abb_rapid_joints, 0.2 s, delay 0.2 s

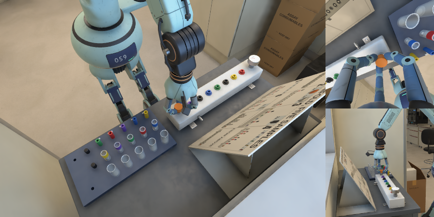R joints -2 31 106 -1 36 151, 472 14 69, 0 0 -100, -85 -52 0, 20, tips 0 -14 145, 18 10 146, -17 9 146. Torso joints 280. Base. Camera 746 -203 592, -48 27 -83, 56 83 -5
MoveAbsJ [-1.7,31.0,105.6,-0.6,35.8,150.6], vmax, fine, tool0;
g_MoveTo 19.9;
Set_thumb [0.0,-14.2,145.3];
Set_index [18.0,9.9,145.7];
Set_middle [-17.0,8.7,145.7];
Set_torso [280.0];
Set_base [0.0,0.0,0.0];

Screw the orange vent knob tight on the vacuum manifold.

MoveAbsJ [-1.5,31.0,105.4,-0.4,36.0,166.3], vmax, fine, tool0;
g_MoveTo 0.0;
Set_thumb [0.0,-4.3,140.3];
Set_index [3.0,4.0,138.7];
Set_middle [-2.1,0.7,137.8];
Set_base [-0.1,0.0,0.0];
